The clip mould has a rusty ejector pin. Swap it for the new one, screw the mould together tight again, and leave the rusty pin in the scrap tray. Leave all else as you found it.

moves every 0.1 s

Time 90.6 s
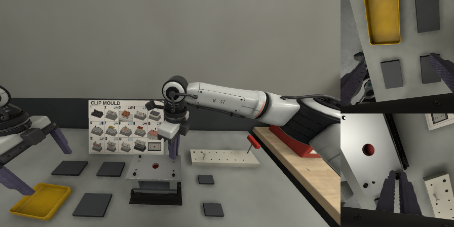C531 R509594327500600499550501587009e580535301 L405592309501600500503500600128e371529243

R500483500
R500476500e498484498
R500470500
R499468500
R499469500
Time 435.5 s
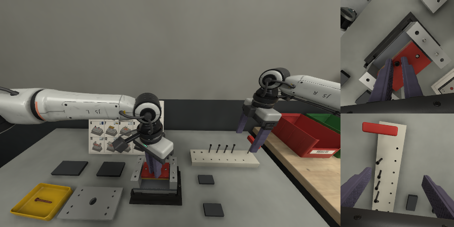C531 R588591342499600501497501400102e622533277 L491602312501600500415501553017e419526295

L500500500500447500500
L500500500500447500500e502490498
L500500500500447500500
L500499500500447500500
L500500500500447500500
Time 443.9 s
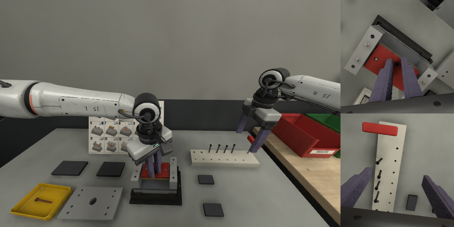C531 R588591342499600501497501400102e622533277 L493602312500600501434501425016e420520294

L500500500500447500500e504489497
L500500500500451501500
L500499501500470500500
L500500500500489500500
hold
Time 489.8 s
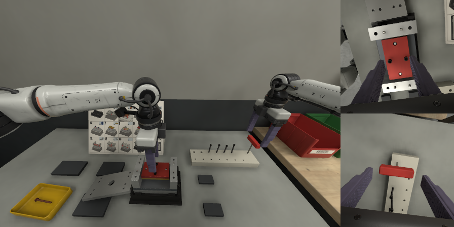C531 R609597354499600501498501400097e619533280 L491594317500600498504502600050e421528296

L504513502501501499460
L499510500500500500460
L499503500500500500460
hold
hold
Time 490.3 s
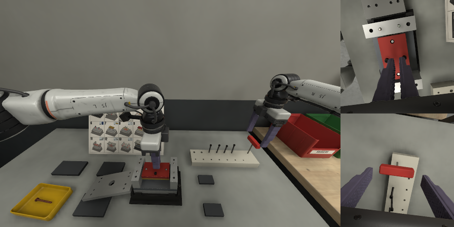C531 R609598354499600501498501400097e619534280 L492598318501600499505501600010e421529296

hold
hold
hold
hold
L496490499500500500540
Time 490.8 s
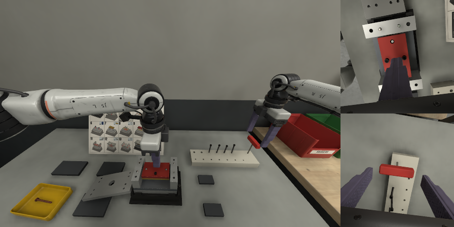C531 R609598354499600501498501400097e619533280 L492597318501600499505501600000e421529296

L489482499499499499540
L474486499498499497540
R500500500 L460495499496499495540
L453500499495498494540
L452501499495498494540
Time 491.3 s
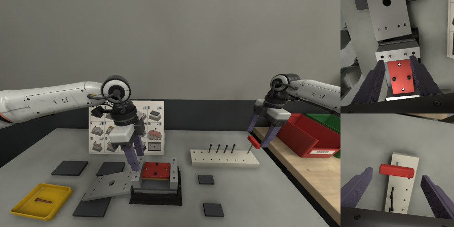C531 R609598354499600501498501400097e620534280 L473593317509599493502506600060e405530289

L454501499494499495540
L455503500494498495540
L456510502495498495528
L458518503495498495500
L464526504494498495500e483512482
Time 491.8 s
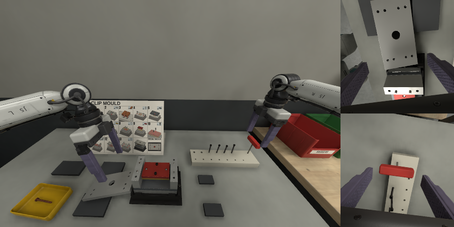C531 R609598354499600501498501400097e620534280 L451597318519597485501515599118e387538275

L471532504495499495500
L484534501497499497500
L496532497
L501525496
L503517497
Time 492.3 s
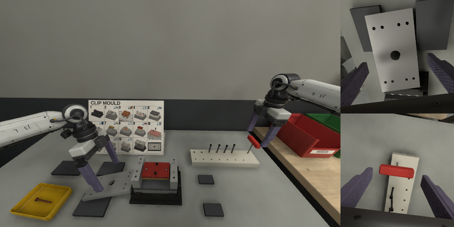C531 R609597354499600501498501400097e619533280 L444615318524595480500521598118e383544271

L502509498
L501503499
hold
hold
L502511495499500500495
L505522491
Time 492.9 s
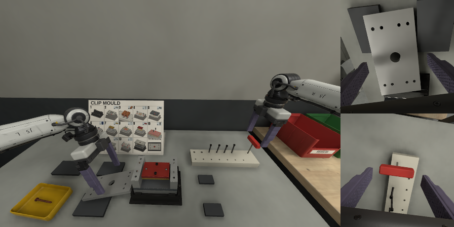C531 R609597354499600501498501400097e619533280 L444618316524595480500521598118e383546271

L505523492499500500500
L505518495500500500505
L503510498
hold
hold
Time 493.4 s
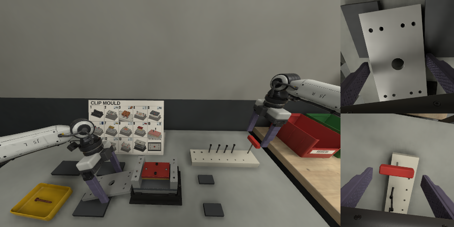C531 R609597354499600501498501400097e619533280 L446626314524595479500521598113e384549271

L500500500500500500460
L500500500500500500460
L500500500500500500460
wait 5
L501500500500500500490
L501500500500500500490
L500500500500500500490
hold
L500499501
L499498501
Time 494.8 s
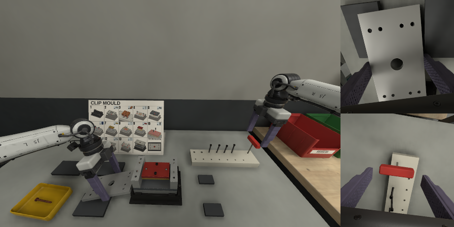C531 R609597354499600501498501400097e619533280 L446626314524595479500522598100e384549271

L499496501
L499494501
L499492501
L498488502
L496484503501500501500
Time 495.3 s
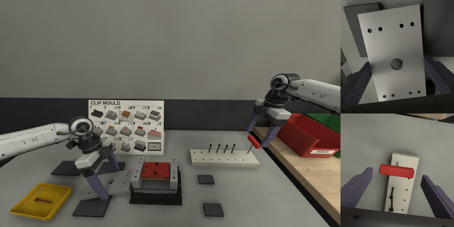C531 R609597354499600501498501400097e620533280 L445623314524595479500522598100e384548271

L494476505505499505500
L492471507508499509500
L492469507509499511500e500482500
L491470507509499511500e501480500
L492472506508499510500
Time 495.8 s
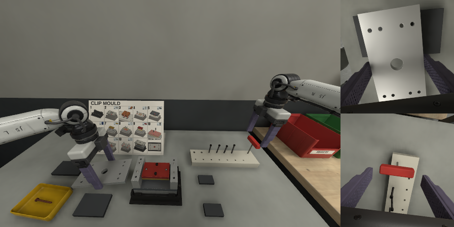C531 R609597354499600501498501400097e619533280 L441609318508599493496507600100e383539270

L494477505506499508500
L497486504
L499495501501500501500
hold
hold
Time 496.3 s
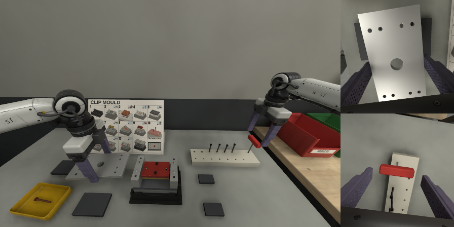C531 R609596354499600501498501400097e619533280 L439602320501600499495501600100e384536270

L501483500
L505470500
L519469500500501500500
L534478499500502501500
L546487499500502501500
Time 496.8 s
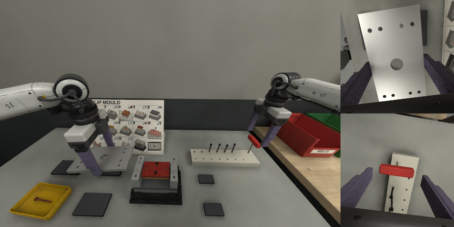C531 R609596354499600501498501400097e620533280 L448591320501600499496501600100e389531275

L552495497500502500500
L554498497500503499500
L554498498e536493526
L554498498500502500500e541492525
L553500498501503500500e540494521
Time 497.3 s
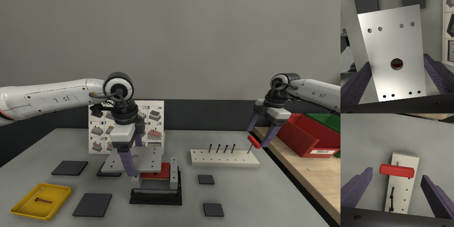C531 R609597354499600501498501400097e620533280 L477591318500600499500501600100e409528291

L546505498e535499516
L536508498500502499500e529502512
L520512499e516505507
L507513500
L500508500
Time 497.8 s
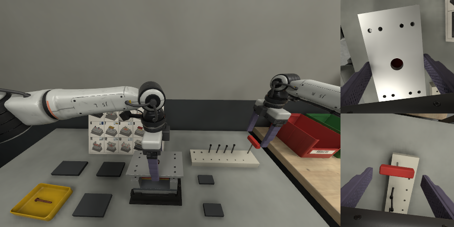C531 R609598354499600501498501400097e619533280 L493597318501600499503501600100e422530297

L499501500
hold
hold
hold
L498499498
L497500497
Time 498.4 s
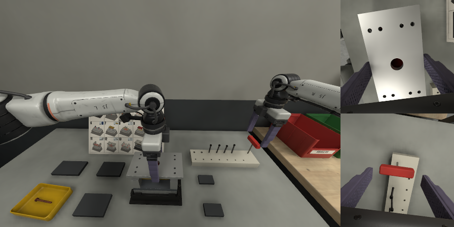C531 R609598354499600501498501400097e619533280 L493598317501600499503501600100e421531297

hold
L499499499
L500501500
L500504500
L500505500
